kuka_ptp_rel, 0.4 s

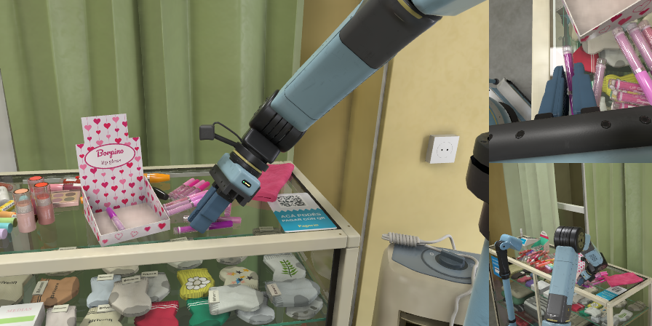R joints -69 26 0 106 -126 -50 -110, 266 662 999, -50 40 -77, 62 79 0, 12. Camera -214 253 1324, 79 52 -33, 56 -83 3

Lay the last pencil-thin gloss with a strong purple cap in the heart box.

PTP_REL {A1 -0.11, A2 -0.19, A3 -0.06, A4 -0.21, A5 -0.23, A6 -0.22, A7 0.44}
GRIP(0.0)
